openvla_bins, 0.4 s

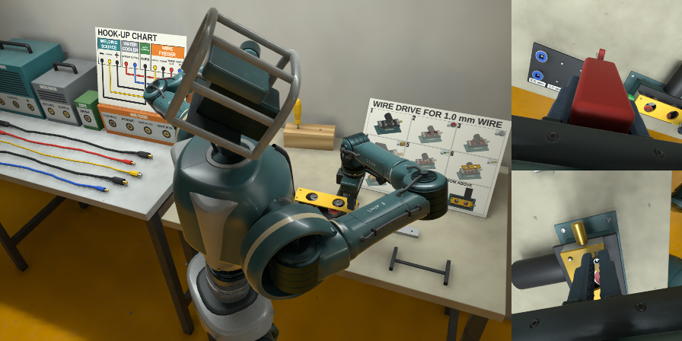R 279 96 1299, 9 77 63, -40 61 -69, 8. L -1 -168 1396, 8 77 63, 96 10 -25, 42. Base. Camera 1045, -8 -77 -63

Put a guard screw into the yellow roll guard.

127 129 129 128 128 128 14 128 128 128 128 128 128 58 128 128 128
